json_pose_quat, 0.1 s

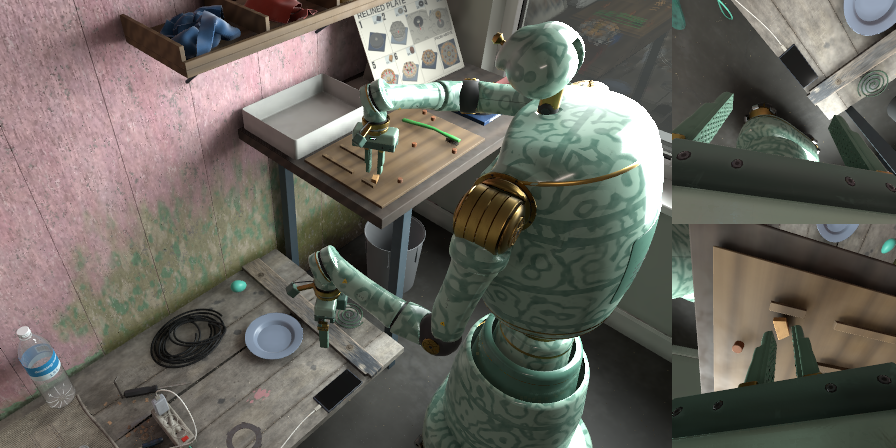R 526 -46 871, -1 -1 -100, 95 32 -1, 20. L 422 292 630, 0 0 -100, 47 -88 0, 110. Base. Camera -139 991 1746, 46 -60 -66, -80 -61 0
{"right": {"position": [0.526, -0.046, 0.871], "rotation": [0.002, -0.584, -0.812, 0.006], "gripper": 0.020}, "left": {"position": [0.422, 0.292, 0.630], "rotation": [0.000, -0.970, -0.242, 0.001], "gripper": 0.110}, "base": [0.000, 0.000, 0.000]}

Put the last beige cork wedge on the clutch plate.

{"right": {"position": [0.525, -0.047, 0.866], "rotation": [0.002, -0.577, -0.817, 0.006], "gripper": 0.023}}
